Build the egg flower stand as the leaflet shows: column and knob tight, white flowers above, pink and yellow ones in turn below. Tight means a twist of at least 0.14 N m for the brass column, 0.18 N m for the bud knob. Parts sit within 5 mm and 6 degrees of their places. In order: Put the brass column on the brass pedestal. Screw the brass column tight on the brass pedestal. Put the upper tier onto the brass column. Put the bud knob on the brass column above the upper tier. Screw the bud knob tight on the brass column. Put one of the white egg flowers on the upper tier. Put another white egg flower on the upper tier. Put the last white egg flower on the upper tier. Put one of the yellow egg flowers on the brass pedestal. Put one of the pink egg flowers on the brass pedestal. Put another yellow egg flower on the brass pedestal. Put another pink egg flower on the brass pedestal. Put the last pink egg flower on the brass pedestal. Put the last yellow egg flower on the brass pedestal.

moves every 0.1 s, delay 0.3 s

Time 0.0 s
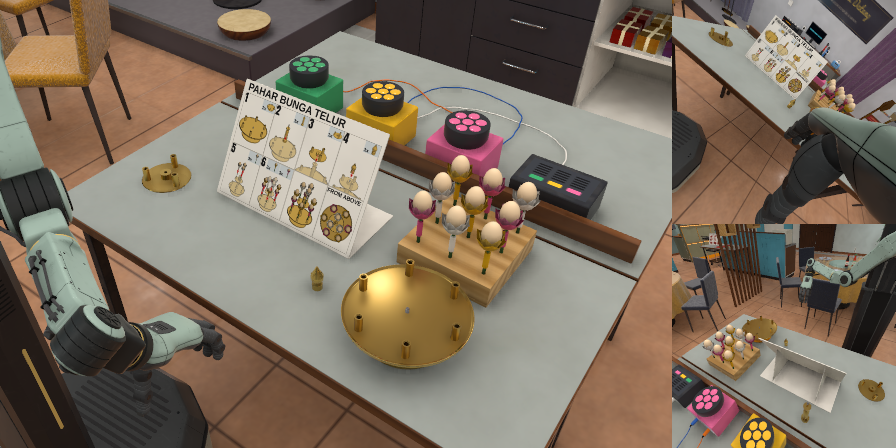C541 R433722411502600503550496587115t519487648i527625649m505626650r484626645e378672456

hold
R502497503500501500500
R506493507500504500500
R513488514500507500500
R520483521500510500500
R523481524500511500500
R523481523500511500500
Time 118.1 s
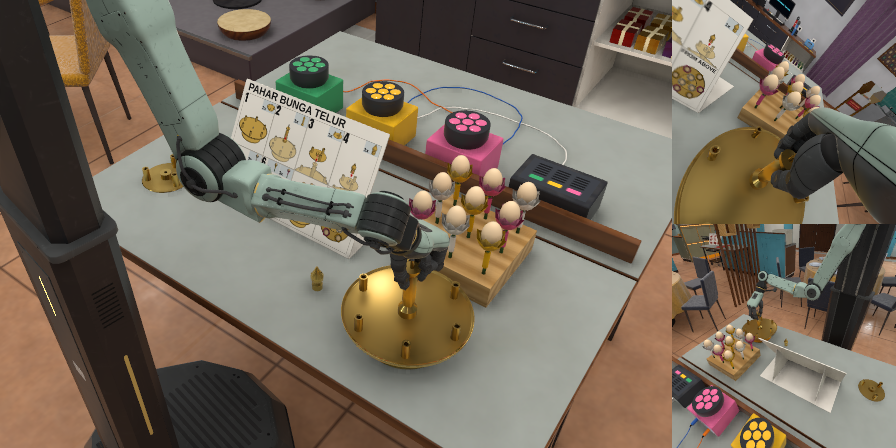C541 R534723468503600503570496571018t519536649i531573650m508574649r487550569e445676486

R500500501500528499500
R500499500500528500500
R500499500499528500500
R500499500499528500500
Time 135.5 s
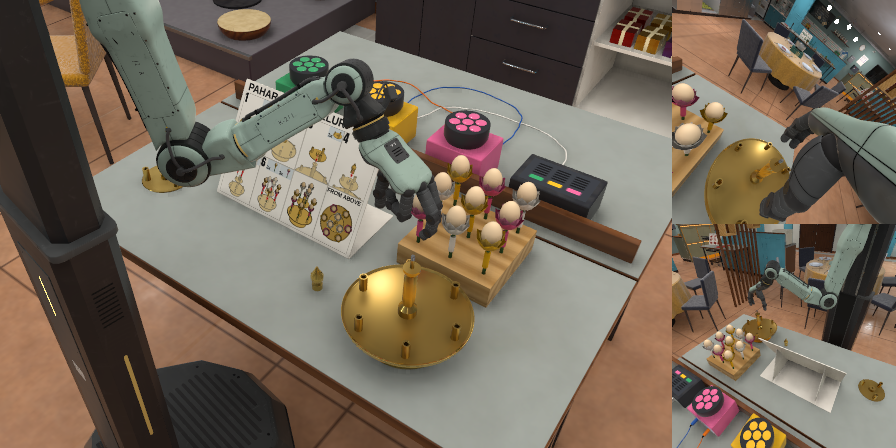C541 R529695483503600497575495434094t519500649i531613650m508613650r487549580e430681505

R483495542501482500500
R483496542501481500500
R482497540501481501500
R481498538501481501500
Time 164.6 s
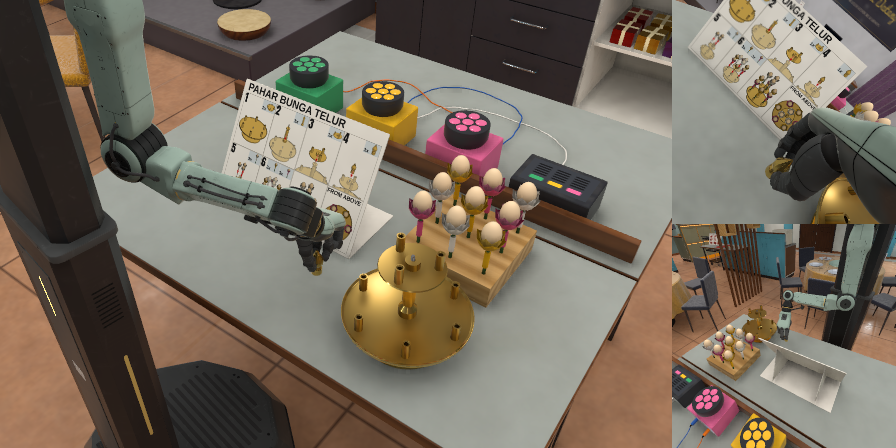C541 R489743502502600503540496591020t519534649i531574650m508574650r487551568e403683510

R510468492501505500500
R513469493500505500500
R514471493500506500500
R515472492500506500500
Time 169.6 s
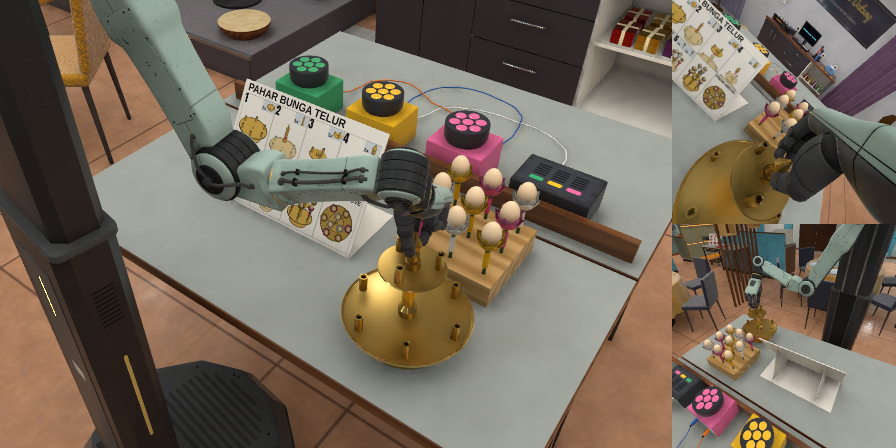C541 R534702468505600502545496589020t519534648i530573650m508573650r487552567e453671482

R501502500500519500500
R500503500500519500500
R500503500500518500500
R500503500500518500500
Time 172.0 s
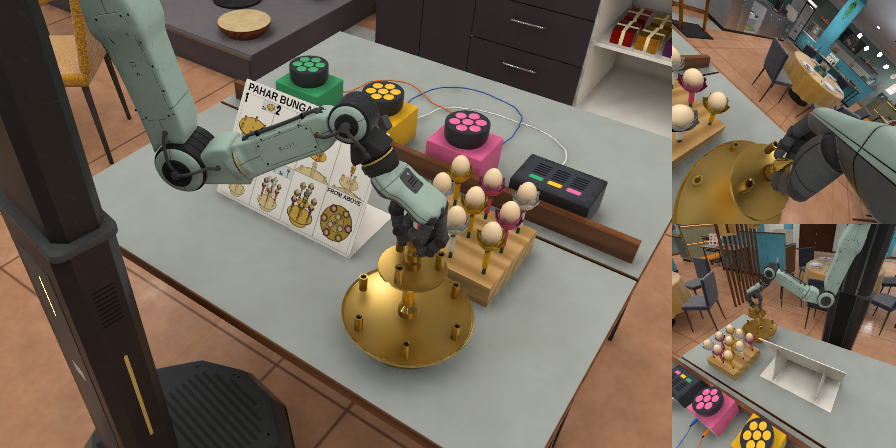C541 R535702469502600495587496450019t519534648i531572650m508573650r487552567e431681501

R501503500500518500500
R501502500500518500500
R501503500500519501500
R500503500500519501500
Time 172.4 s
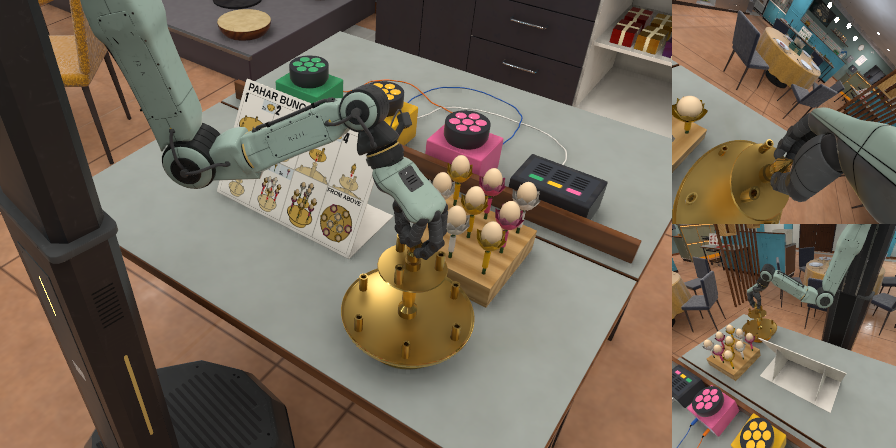C541 R535702469501600495570496429019t519534648i531572650m508573650r487552567e434681502

R500502500500518500500
R500503500500518500500
R500503500500518501500
R500502500500519501500t504514497
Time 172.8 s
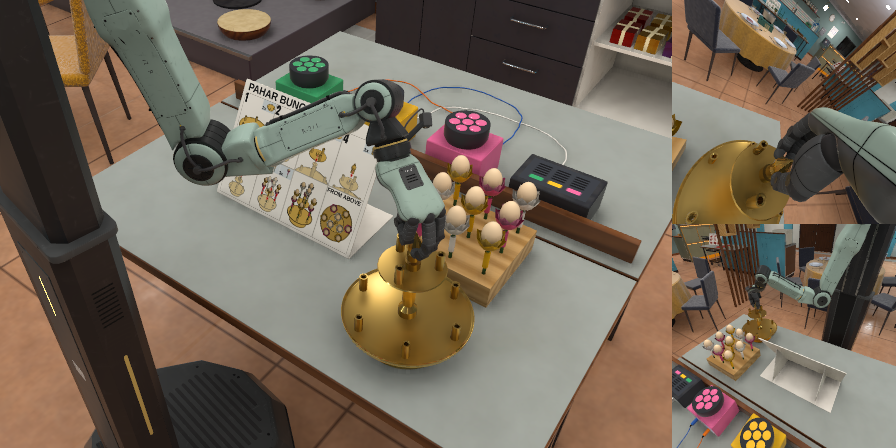C541 R535702469499600495547496412019t519534648i531572650m508573650r487552567e439679503

R500502500500519501500
R500502500500518501500
R500502500500517500500
R501503500500515500500
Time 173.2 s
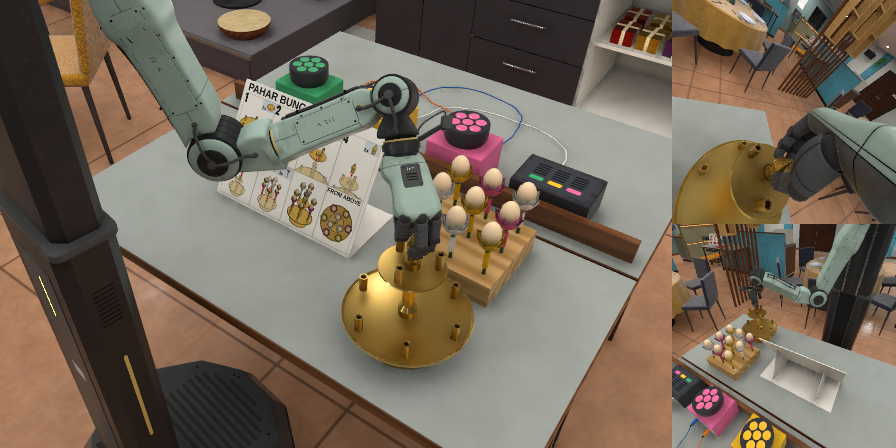C541 R535702469498600495522496402019t519534648i531572650m508573650r487552567e445677504

R501503500500511501500
hold
hold
R501503500500501500500
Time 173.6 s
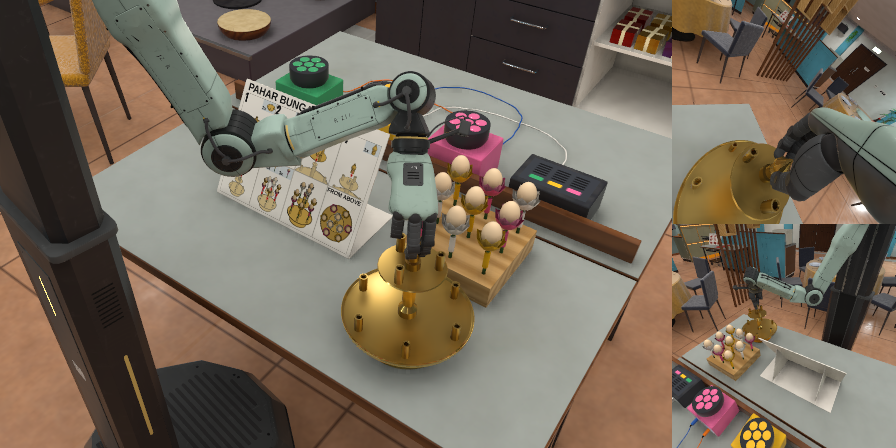C541 R535702469497600496498496400019t520534648i531573650m508573650r487552567e452675504

hold
hold
Rt502510498i499496499m499495498
Rt501503499i500499499m500498499
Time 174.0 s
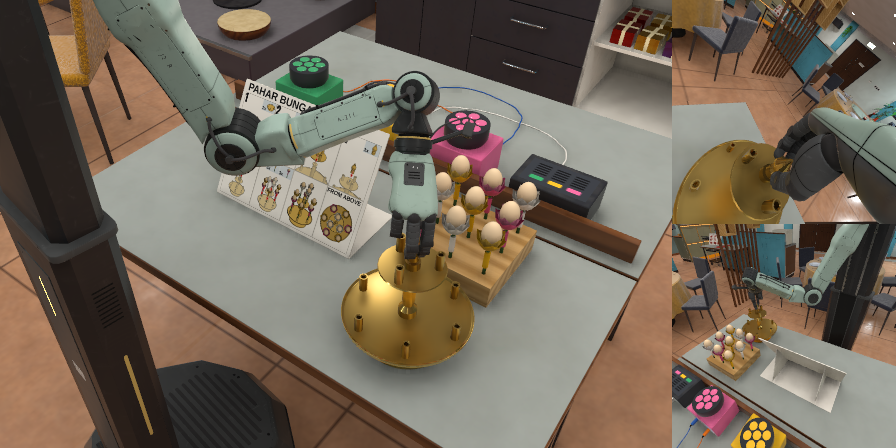C541 R535702469497600496495496400019t520534648i531573650m508573650r487552567e453674504

Rt500499500i500501500m500501500
hold
Rt500499500i500501500m500501500
Ri500501500m500501500
Rt500497500i500503500m500503500
Rt500493500i500509500m500509500r500498503
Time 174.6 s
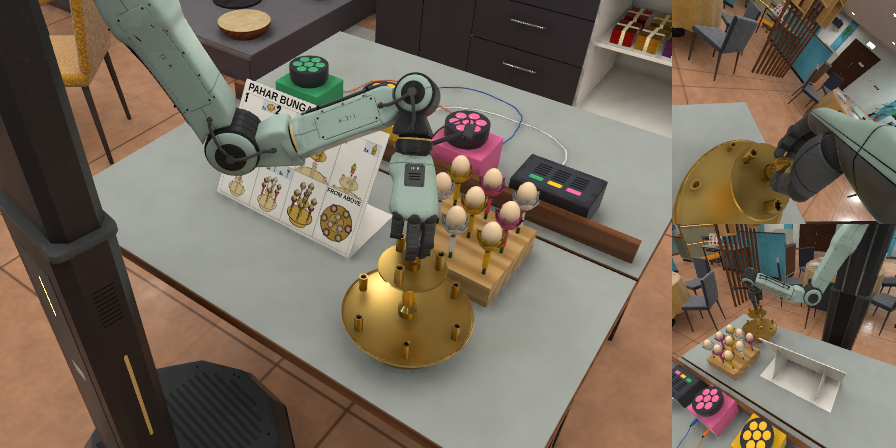C541 R536703469496600496495496400022t519533649i531574650m508575650r487552567e453674504

Rt500491500i500512500m500512500r500497507
Rt500492500i500511500m500511500r500497509
Rt500496500m500506500r500498508
Rt500499500m500502500r500499506
R500500500500499500500t500501500
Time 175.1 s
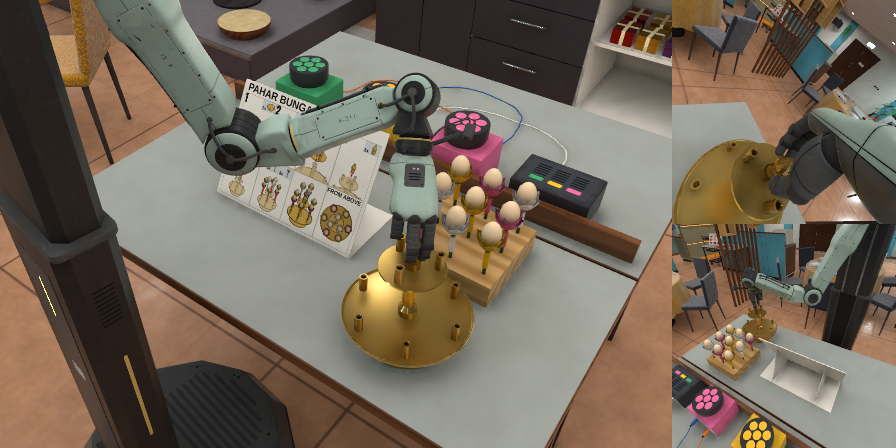C541 R536703469497600496495496400037t519527649i531582650m508583650r487550570e453674504

R499500500500497498500
R499499501500494497500
R499499501500488498500
R499499500500481499500
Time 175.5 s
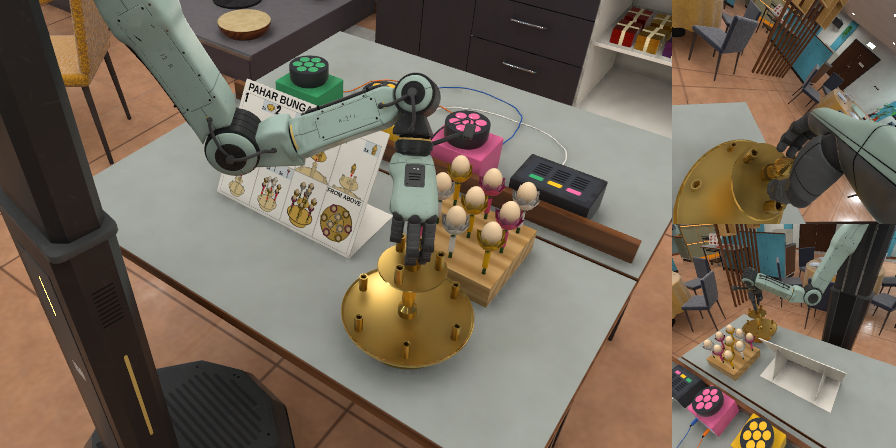C541 R536703469497600496496496400046t519523649i531588650m508589650r487548579e453674504

R499500499500472500500
R499501500500465500500
R499500500500462499500
R499500499501462499500
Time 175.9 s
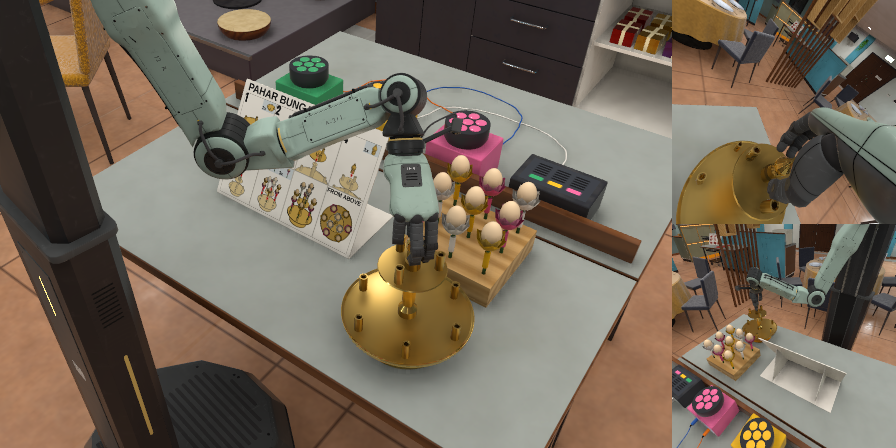C541 R535702469500600496514496401046t519524649i531588650m508589650r487548579e447677504

R500500500501464499500
R500500500500465499500
R500500500500465499500
R500500500500466500500
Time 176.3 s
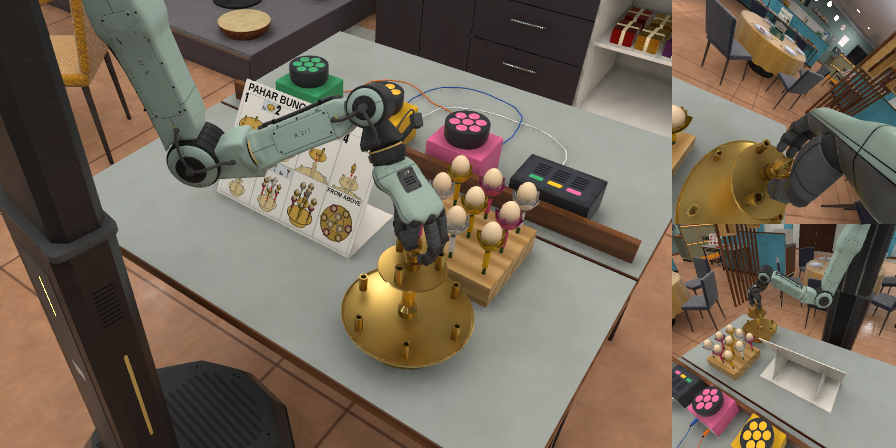C541 R535703469502600497564496423046t519524649i531588650m508589650r487548579e435680502

R500500499501466500500
R500500499501466499500
R500500499501465499500
R500501499501464500500
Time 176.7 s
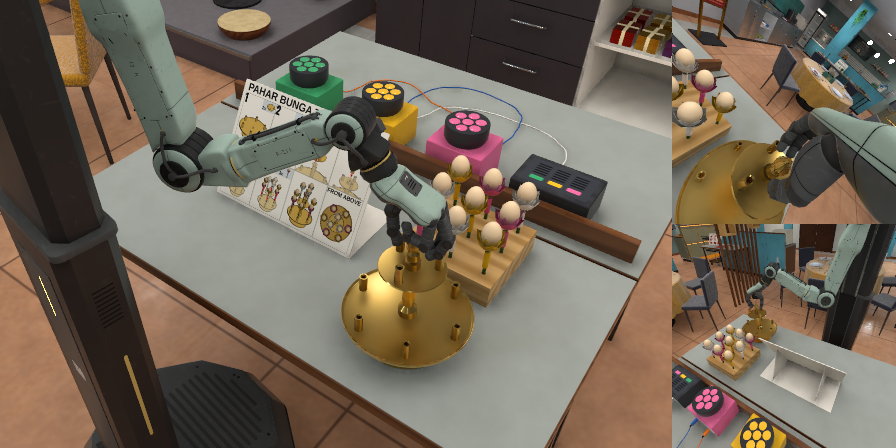C541 R534702469503600498594496467046t519524649i531588650m508589650r487548579e430681500

R500500499501463500500
R500499500500462501500
R500499500500461501500
R500499500501461501500
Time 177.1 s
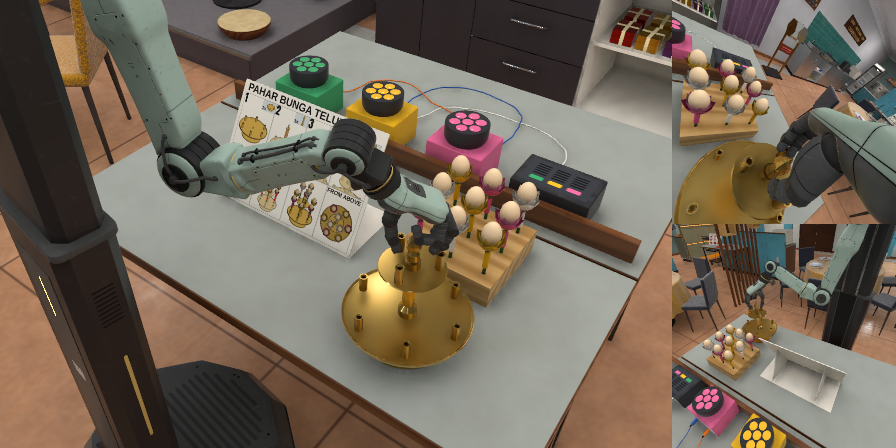C541 R534703468504600500598496519046t519524649i531588650m508589650r487548579e435680494

R500499500501461501500
R500499499501468501500
R500499500501477501500
R500500500501487501500
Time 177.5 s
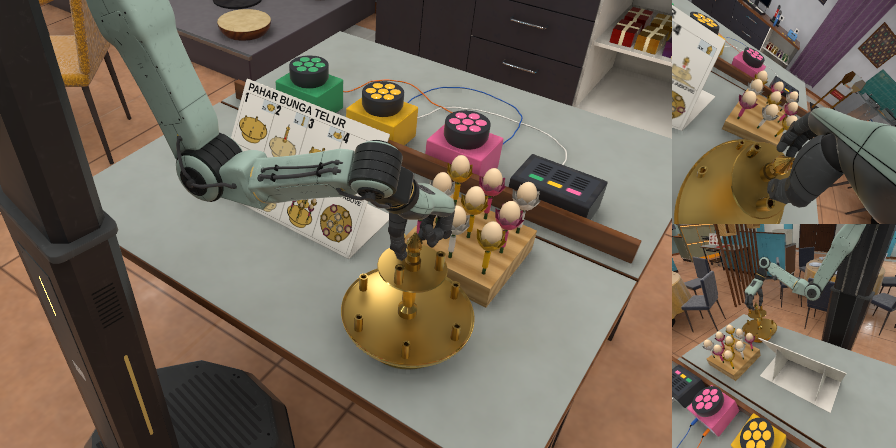C541 R534702468504600502571496571046t519524649i531588650m508589650r487548579e446675486

hold
hold
Rt500501500i499499500m500499500
Rt500505500i499496500m500495500
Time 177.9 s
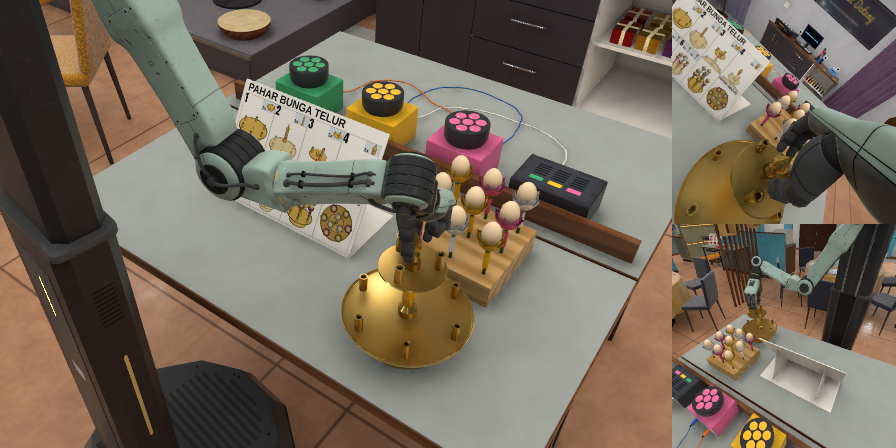C541 R534702467502600504541496591046t519524649i531588650m508589650r487548579e455670480

hold
Rt500504500i500496500m500495500
Rt500504500i500496500m500495500
Ri500496500m500495500
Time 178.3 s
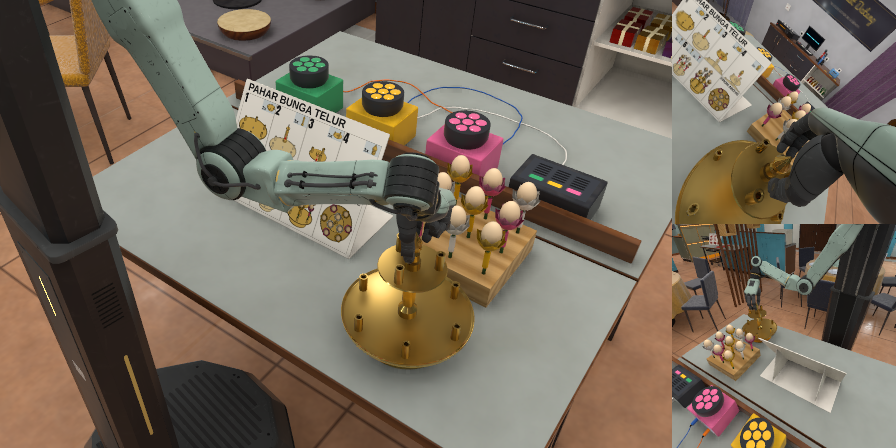C541 R534702467502600504540496591041t519526649i530586650m508586650r487548579e455669480

Rt500504500i500496500m500495500
Rt500504500i500496500m500495500
Rt500504500i500496500m500495500
Rt500504500i500496500m500495500
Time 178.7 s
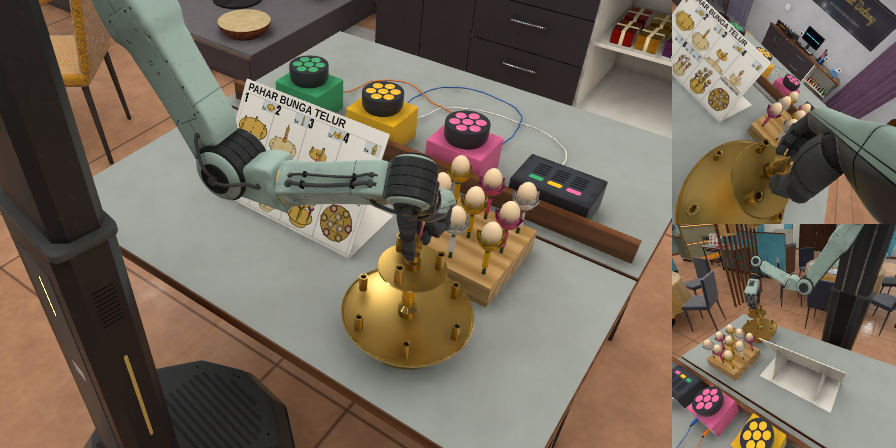C541 R534702467502600504541496591031t519531649i530581650m508580650r487548579e455669480

Rt500504500i500495500m500495500
Rt500499500i500499500m500499500
Rt500504499i500499499m500499499
Rt501508498i499497499m500497498r500500497
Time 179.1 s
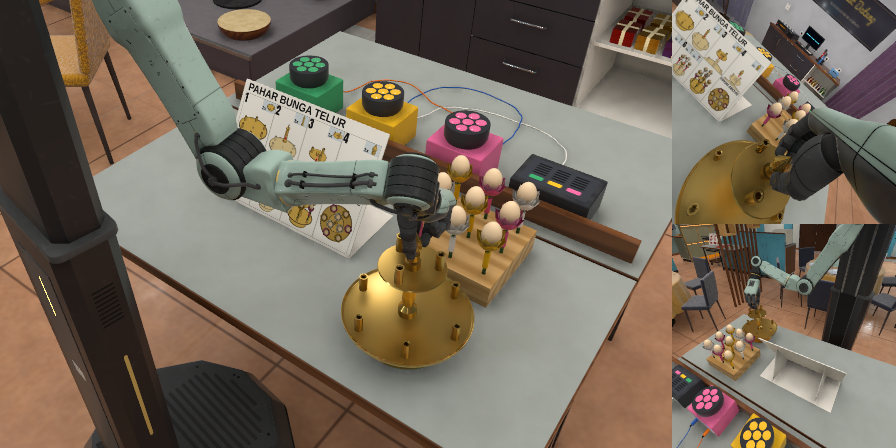C541 R534702467502600504541496591022t520534649i531577650m508574650r487548579e455669480

Rr500500496
R500500500500505500500i500496499m500496499
R500500501500512500500r500500496
R499500501499519500500
R499500501499525500500r500500497
R499500501500528500500r500501497
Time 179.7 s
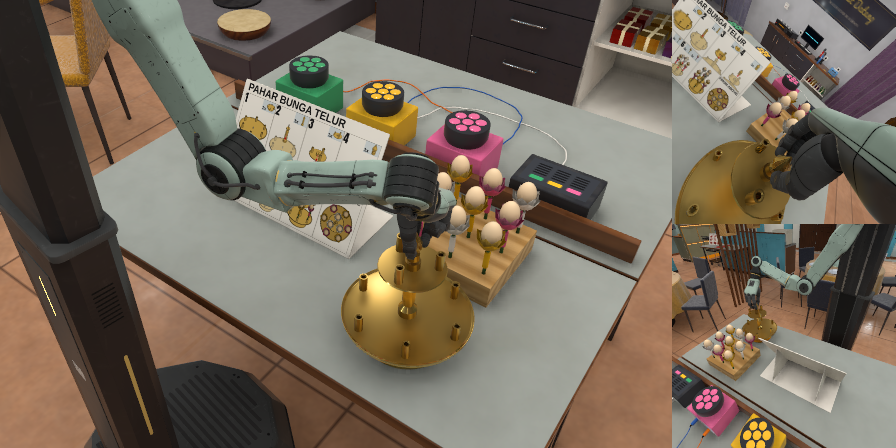C541 R534702467502600504543496590021t520536648i531577650m508574650r487548576e455670481

R499500501500528499500
R500500501500528499500r500501497
R500499501500528500500
R500500501500528500500r500501498
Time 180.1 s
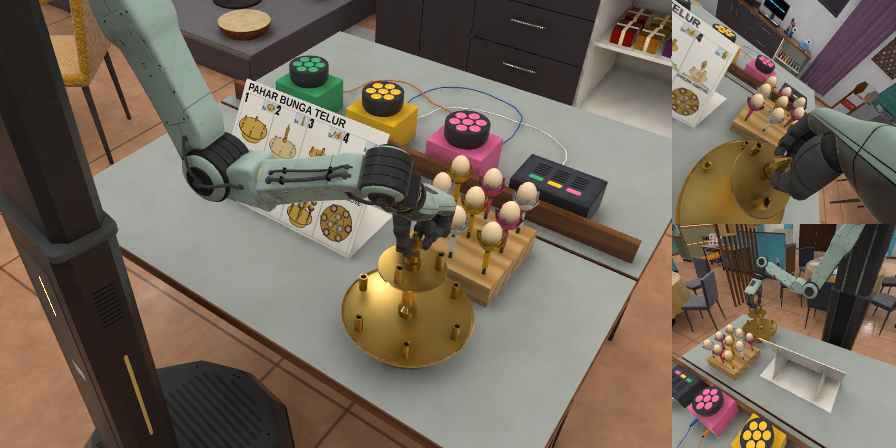C541 R534702468503600503572496570020t519535649i531576650m508574650r487548572e447675485

R500500501500528500500
R500500501499528500500
R500500501499528500500t503508498r500502499
R500500501500528499500
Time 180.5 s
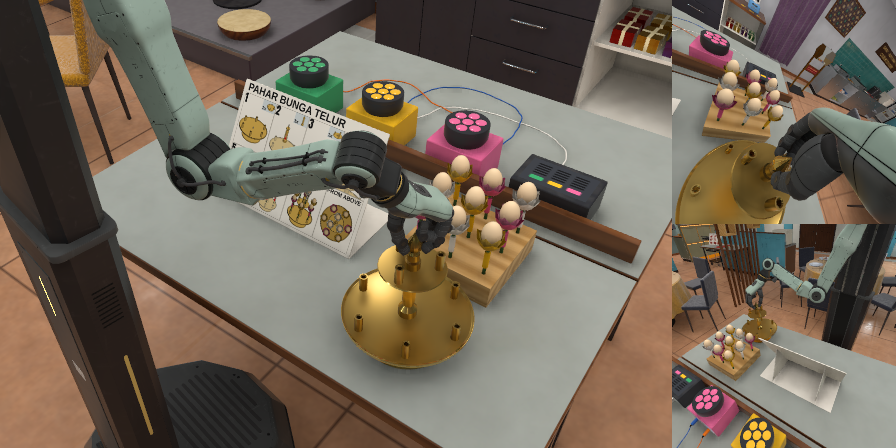C541 R534702468504600502594496534020t519535649i531576650m508574650r487549569e438679492

R501500501500529500500
R501500501499528500500
R502500501499528500500
R501500501499528500500
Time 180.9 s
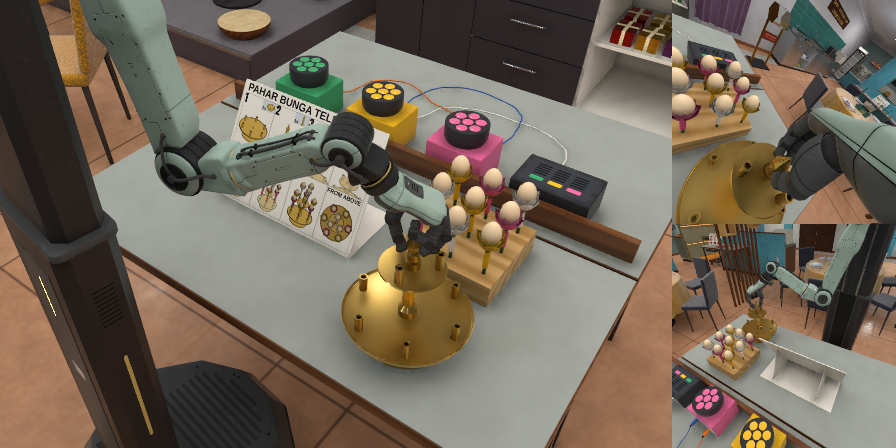C541 R534702468504600500600496492020t519535648i531576650m508573650r487552568e432681498

R501500501499528500500
R501500501500528500500
R502500501500529500500
R502500501500529500500
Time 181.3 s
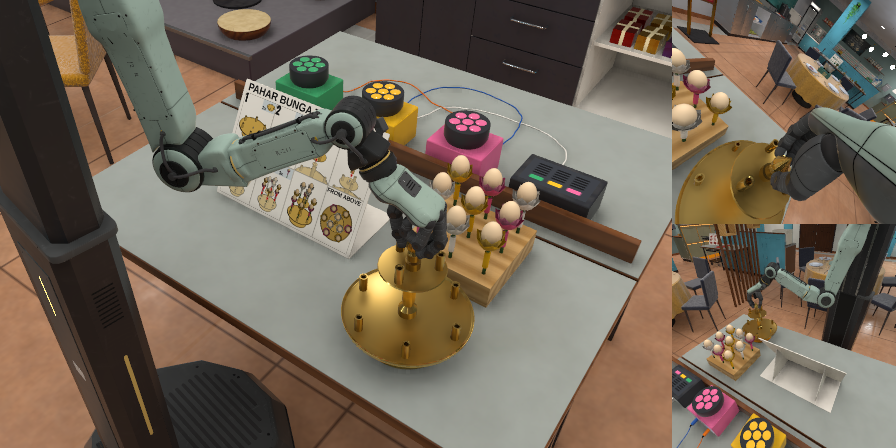C541 R534702468503600498587496451020t519535648i531575649m508573650r487552568e430681501

R502500501499528501500
R502500501499528501500
R502500501500528501500
R502500500500528500500
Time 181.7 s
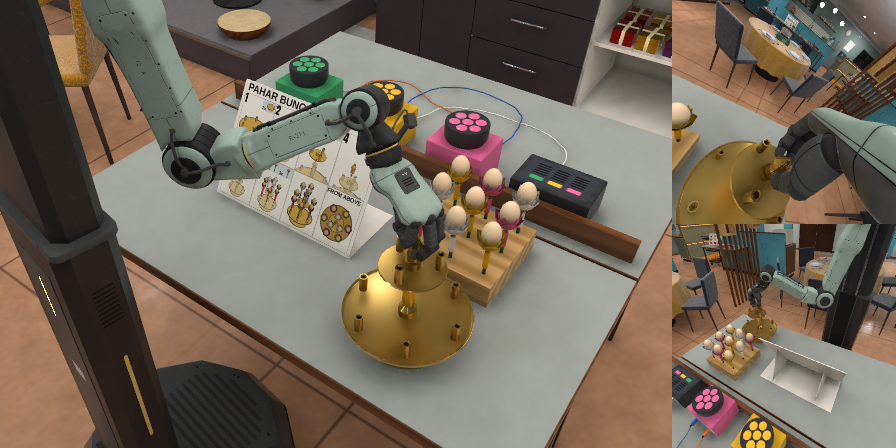C541 R534702469503600497559496419020t519535648i531575649m508573650r487552568e435680503

R502500500500528500500
R502500500500523501500t504508499i499498500
R503500500500517501500
R503500500500510501500
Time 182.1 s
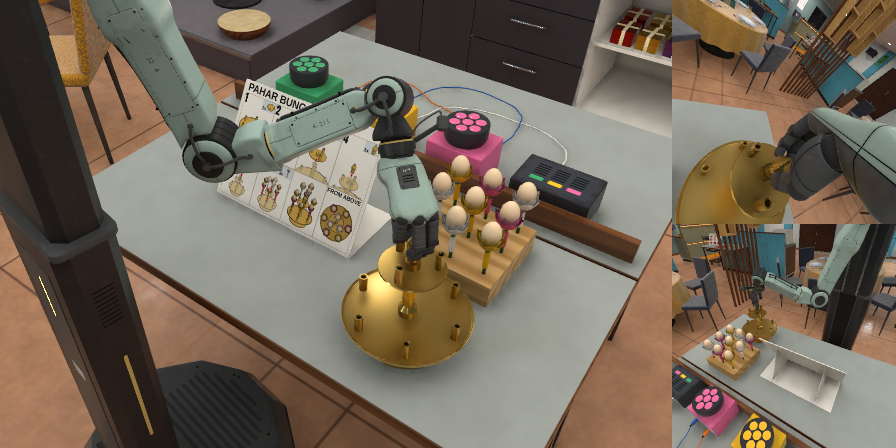C541 R535702469501600496520496402020t519535648i531575649m508573650r487552568e444678504

R502500500
hold
Rt505509498
R502500500
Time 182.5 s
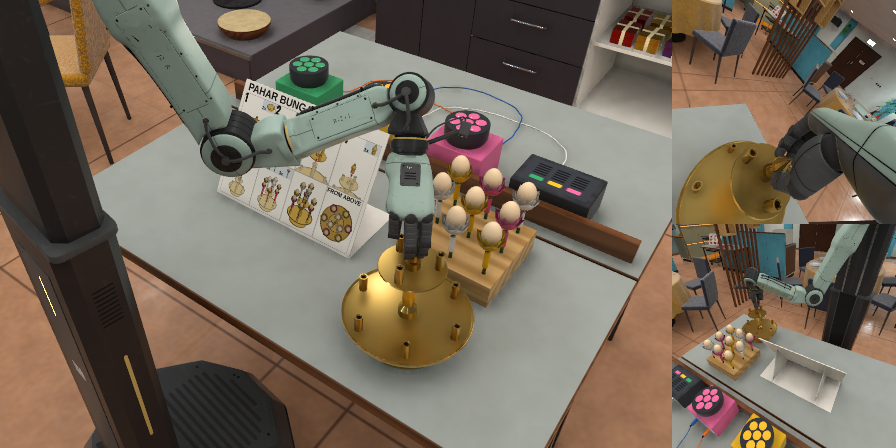C541 R535702469500600496494496400020t519535649i530575650m508573650r487552568e452675504

hold
Rt503507499m500498499
Rt501502500i500499500m500499500
R502501500t499500500i500501500m500501500
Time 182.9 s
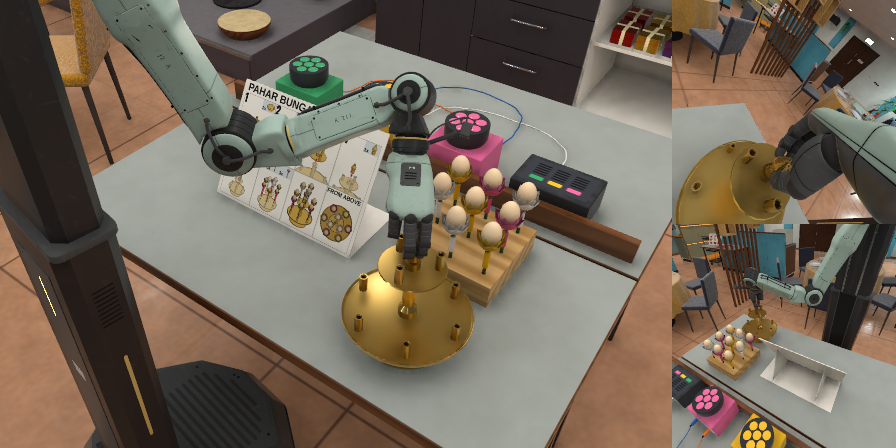C541 R535702469499600496493496400020t520535649i530575650m508573650r487552568e452675504

Rt500499500
Ri500501500m500501500
Rt501499500i500502500m500501500
Rt501498500i500503500m500503500
Rt500494499i500506500m500508499r500499503
Rt500492499i500509500m500513499r500497507
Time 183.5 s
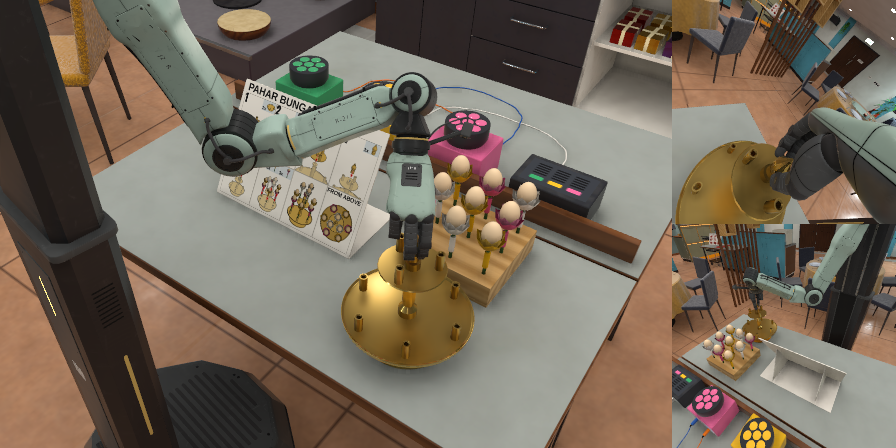C541 R535703469499600496493496400024t519533649i530576650m508575650r487552568e452675504

Rt500492500i500509500r500497508
Rt500495500r500498508
Rt500498500i500503500m500502501
R499500500500499500500r500500503
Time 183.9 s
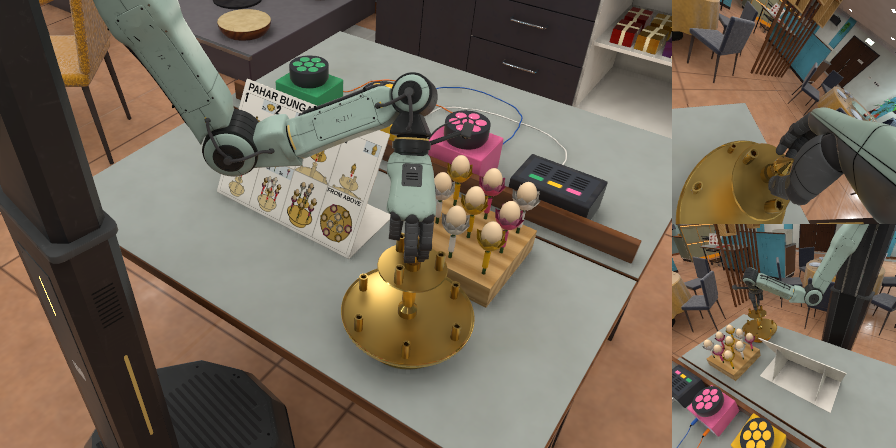C541 R535703469499600496493496400039t519526648i531584650m508585649r487550572e452675504

R499500500500492500500r500500502
R500499500500483500500
R500499500500473500500
R499499500500464499500
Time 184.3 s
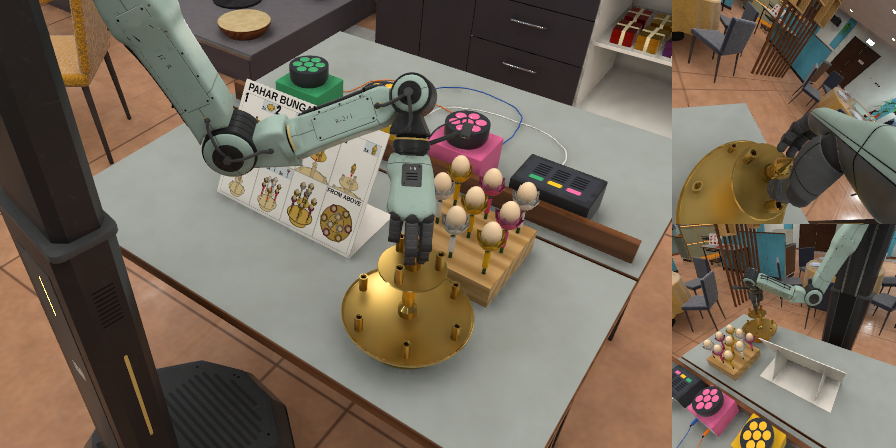C541 R535703469499600496495496400046t519524649i531588650m508589650r487548579e452675504

R499500500500461499500
R499499500500461499500
R500500500500462499500
R500500500500464499500
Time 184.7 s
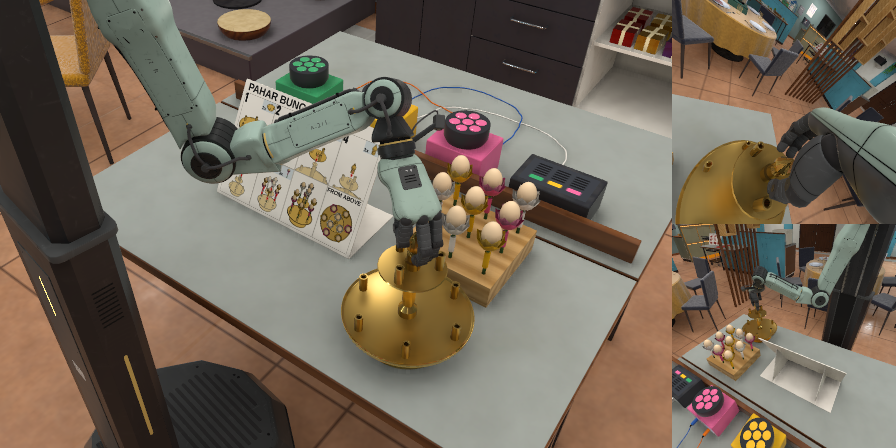C541 R535702469501600496539496408046t519523648i531588650m508589650r487548580e442678504

R500500499500465499500
R500500499501466500500
R500500499501466500500
R501500499501466499500
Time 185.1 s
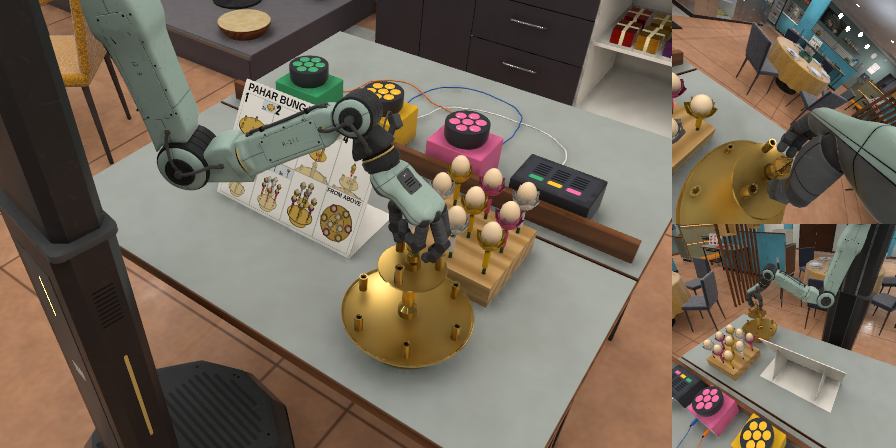C541 R534702469503600497583496444046t519523648i531588650m508589650r487548580e432681502

R501500499501466499500
R500500500500465500500
R499500500500464500500
R500500500501463500500
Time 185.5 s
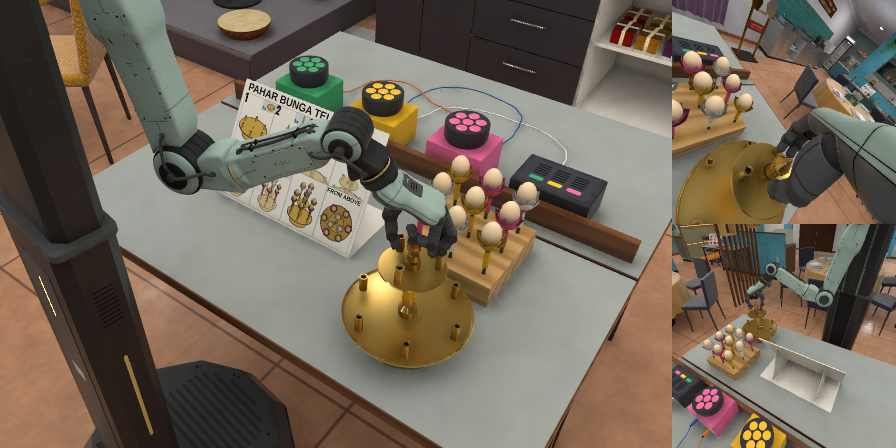C541 R534702469504600499600496492046t519523648i531588650m508589650r487548580e431681498

R501500499501461501500
R501500499501460501500
R500499500501460501500
R500499500501464501500
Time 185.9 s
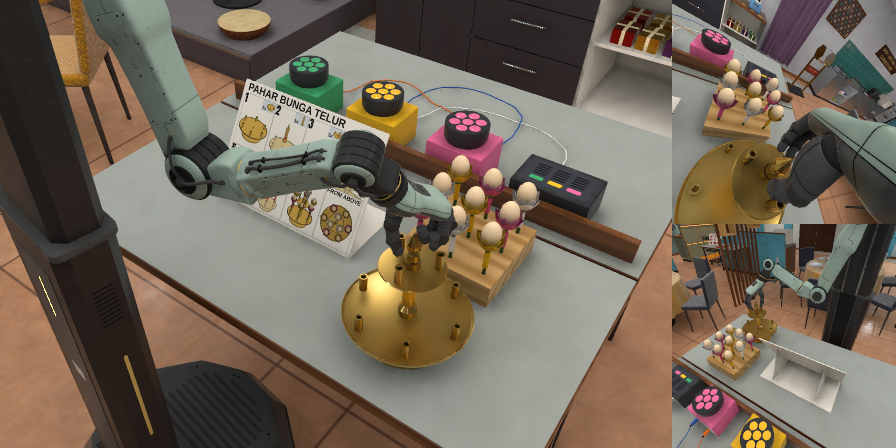C541 R534703468504600501588496546046t519523648i531588650m508589650r487548580e438678492

R500499500501472501500
R499499500501482500500
hold
R499500500500499501500
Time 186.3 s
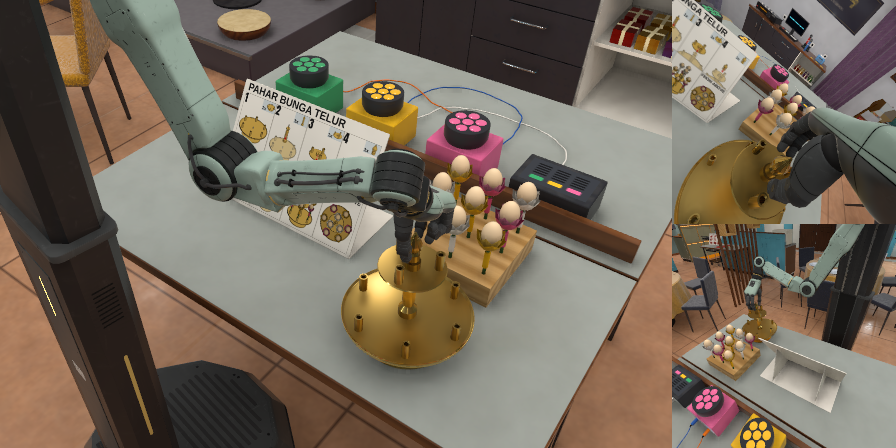C541 R535703467503600503550496586046t519523648i531588650m508589650r487548580e451672483

R500500500
hold
Rt500503500i500496500m500496500
Rt500505500i500495500m500494500
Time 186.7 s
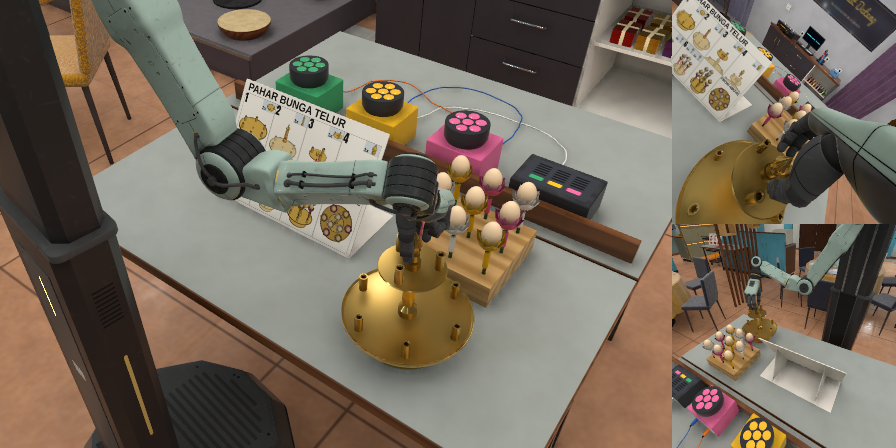C541 R534703467502600504540496591046t519523648i531588650m508589650r487548580e455670480

Ri500495500
Rt500504500i500495500m500494500
Rt500503500i500495500m500494500
Rt500503500i500495500m500494500
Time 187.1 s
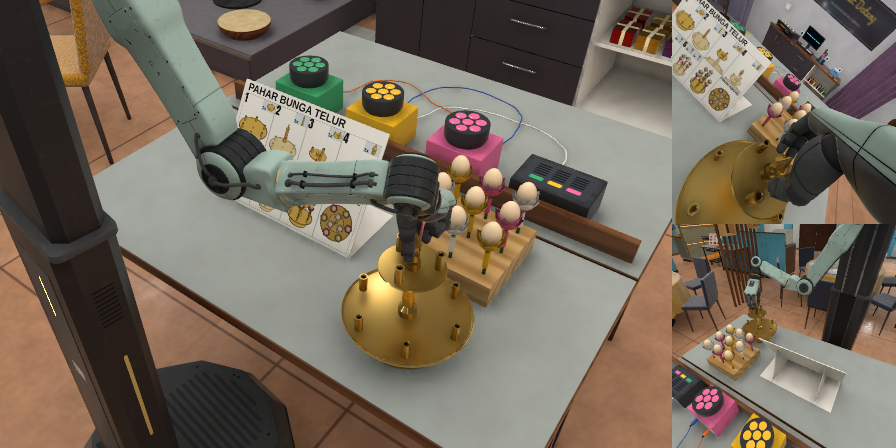C541 R534703467502600504540496591039t520527648i531585650m508585650r487548580e455670480

Rt500504500i500495500m500494500
Rt500504500i500495500m500494500
Rt500504500i500495500m500494500
Rt500504500i500497500m500494499
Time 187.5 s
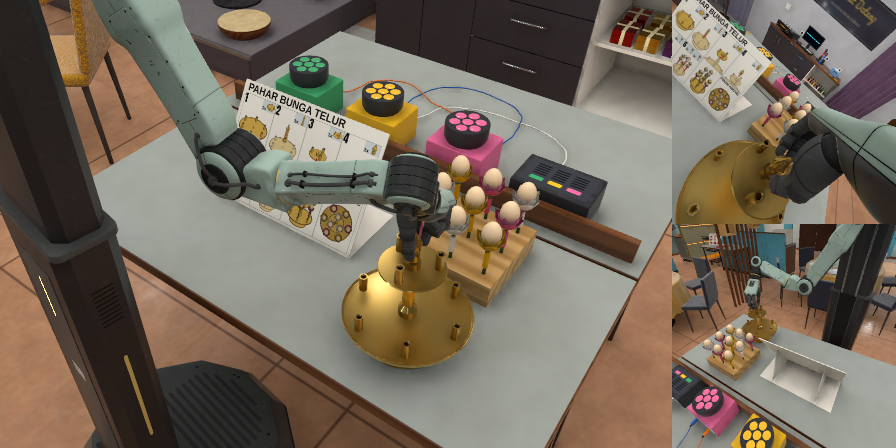C541 R534703467502600504540496591029t520530649i531579650m508578650r487548580e455670480

Rt500501500i500500499m500499499
Rt500503499i500498499m500497498r500500499
Rt500507498i499496499m500496498r500500497
Ri499495499r500500496
R499500500500503500500m499495498
